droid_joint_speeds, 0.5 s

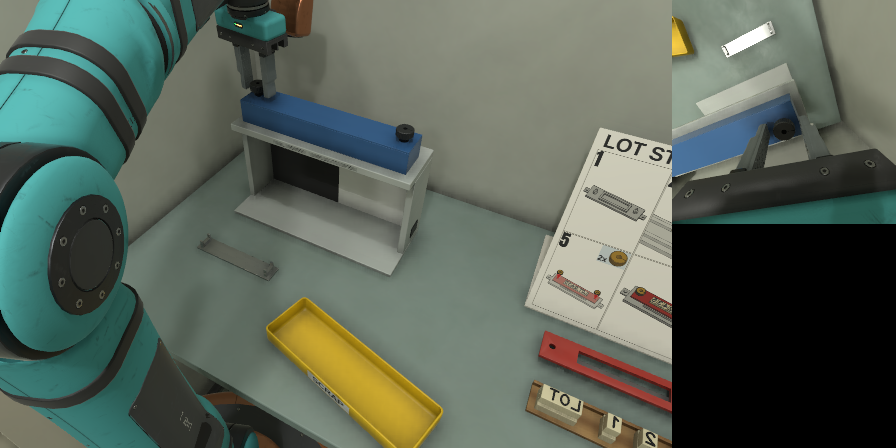R joints -13 -11 101 -1 90 31, 527 107 252, 0 -2 -100, 30 95 -2, 42. Camera -112 -262 627, 68 24 -69, 34 -94 2

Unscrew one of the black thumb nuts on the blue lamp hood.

[0.00, 0.00, 0.00, 0.00, 0.00, 0.01, 0.75]
